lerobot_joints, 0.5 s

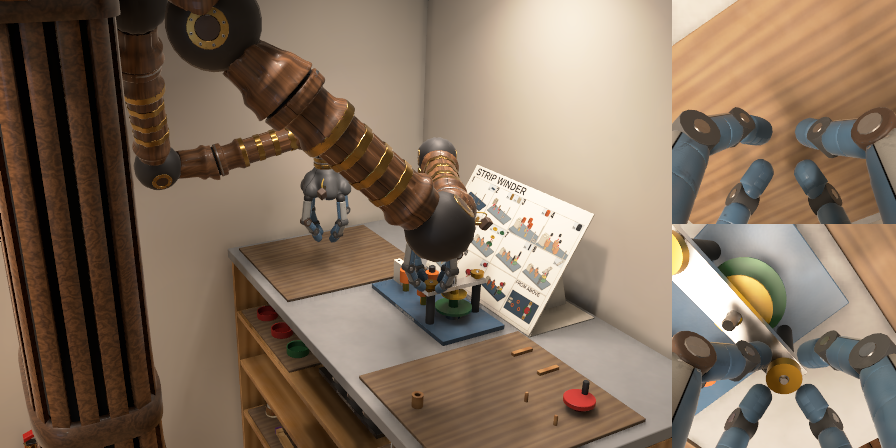R joints 26 45 -85 90 45 -93 -124, 621 5 119, 0 0 -100, -100 -9 0, 35, tips 0 -27 179, 28 0 179, 0 28 179, -28 0 179. L joints 85 29 -89 105 30 -104 26, 551 393 107, 0 0 -100, -97 -25 0, 33, tips 0 26 178, 27 0 179, 0 -26 178, -27 0 179. Torso joints 603. Base. Camera -222 -1219 826, 41 83 -36, 89 -45 -1
{"right_j1.pos": 25.6, "right_j2.pos": 45.5, "right_j3.pos": -85.2, "right_j4.pos": 89.6, "right_j5.pos": 45.1, "right_j6.pos": -92.9, "right_j7.pos": -124.2, "right_grip.pos": 18, "right_thumb_x.pos": 0.0, "right_thumb_y.pos": -27.2, "right_thumb_z.pos": 178.8, "right_index_x.pos": 28.2, "right_index_y.pos": 0.3, "right_index_z.pos": 179.5, "right_middle_x.pos": 0.2, "right_middle_y.pos": 27.7, "right_middle_z.pos": 178.9, "right_ring_x.pos": -28.3, "right_ring_y.pos": -0.3, "right_ring_z.pos": 179.2, "left_j1.pos": 84.8, "left_j2.pos": 28.8, "left_j3.pos": -88.7, "left_j4.pos": 105.0, "left_j5.pos": 29.7, "left_j6.pos": -103.6, "left_j7.pos": 26.0, "left_grip.pos": 17, "left_thumb_x.pos": 0.0, "left_thumb_y.pos": 26.4, "left_thumb_z.pos": 178.4, "left_index_x.pos": 26.9, "left_index_y.pos": 0.1, "left_index_z.pos": 179.1, "left_middle_x.pos": 0.3, "left_middle_y.pos": -26.4, "left_middle_z.pos": 178.5, "left_ring_x.pos": -26.8, "left_ring_y.pos": -0.2, "left_ring_z.pos": 178.7, "t1.pos": 603.5, "forward.pos": 0.0, "left.pos": 0.0, "turn_left.pos": 0.0}

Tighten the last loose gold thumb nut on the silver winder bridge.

{"right_j1.pos": 25.4, "right_j2.pos": 44.6, "right_j3.pos": -84.1, "right_j4.pos": 89.4, "right_j5.pos": 44.3, "right_j6.pos": -93.6, "right_j7.pos": -120.2, "right_grip.pos": 5, "right_thumb_x.pos": 0.0, "right_thumb_y.pos": -13.8, "right_thumb_z.pos": 174.2, "right_index_x.pos": 10.5, "right_index_y.pos": 0.3, "right_index_z.pos": 172.0, "right_middle_x.pos": 0.3, "right_middle_y.pos": 9.3, "right_middle_z.pos": 171.8, "right_ring_x.pos": -11.9, "right_ring_y.pos": -0.3, "right_ring_z.pos": 172.1, "left_j1.pos": 84.8, "left_j2.pos": 28.8, "left_j3.pos": -88.7, "left_j4.pos": 105.0, "left_j5.pos": 29.7, "left_j6.pos": -103.6, "left_j7.pos": 26.0, "left_grip.pos": 17, "left_thumb_x.pos": 0.0, "left_thumb_y.pos": 26.3, "left_thumb_z.pos": 178.4, "left_index_x.pos": 27.3, "left_index_y.pos": 0.1, "left_index_z.pos": 179.6, "left_middle_x.pos": 0.4, "left_middle_y.pos": -26.3, "left_middle_z.pos": 178.4, "left_ring_x.pos": -26.2, "left_ring_y.pos": -0.1, "left_ring_z.pos": 178.6, "t1.pos": 603.4, "forward.pos": 0.1, "left.pos": 0.1, "turn_left.pos": 0.0}
